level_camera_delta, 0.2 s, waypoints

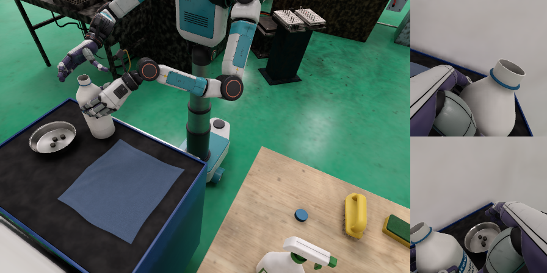R -399 524 729, 34 49 -80, -92 0 -39, 93, tips 15 -28 112, 21 121 107, 4 123 111, -12 123 108, -30 117 86. L -357 560 634, -86 49 13, 15 0 99, 79, tips 16 4 123, 20 -90 122, 4 -89 123, -13 -87 120, -28 -85 106. Camera 779, 4 75 66, 100 -5 0

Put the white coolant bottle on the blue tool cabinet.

R500500500t500500500i500500500m500500500r500500500l501499500 L500498499501500499485t502464498i500517501m500507500r500503500l500500501
